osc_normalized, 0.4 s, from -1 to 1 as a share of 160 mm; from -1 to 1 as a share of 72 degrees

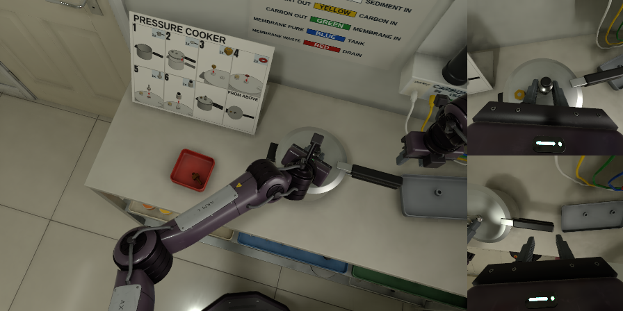R 521 -421 1072, 0 1 -100, -14 -99 -1, 43. L 588 -212 990, 55 -45 -71, -63 -77 0, 28. Camera 259 37 1912, 35 -3 -94, -8 -100 0

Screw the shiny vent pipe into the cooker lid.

[0.000, 0.000, 0.000, 0.000, 0.000, 0.000, 0.21, -0.002, -0.001, 0.009, -0.002, -0.002, 0.001, 0.06]
